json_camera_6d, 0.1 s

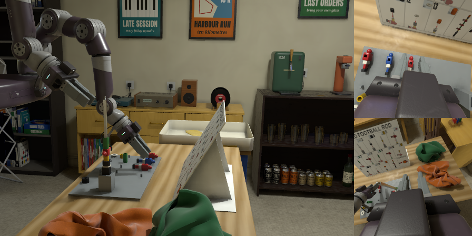R -252 -51 990, 76 64 -5, -22 19 -96, 26. L -117 128 1316, 63 77 8, -11 20 -97, 33. Base. Camera 466, 2 -98 -20
{"right": {"position": [-0.252, -0.051, 0.990], "rotation": [0.608, -0.742, -0.283, -0.215, 0.189, -0.958], "gripper": 0.026}, "left": {"position": [-0.117, 0.128, 1.316], "rotation": [0.766, -0.608, -0.207, -0.108, 0.196, -0.975], "gripper": 0.033}, "base": [0.000, 0.000, 0.000]}

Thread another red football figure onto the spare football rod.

{"right": {"position": [-0.252, -0.051, 0.991], "rotation": [0.608, -0.742, -0.282, -0.215, 0.188, -0.958], "gripper": 0.026}, "left": {"position": [-0.116, 0.153, 1.323], "rotation": [0.766, -0.609, -0.207, -0.108, 0.195, -0.975], "gripper": 0.033}, "base": [0.000, 0.000, 0.000]}
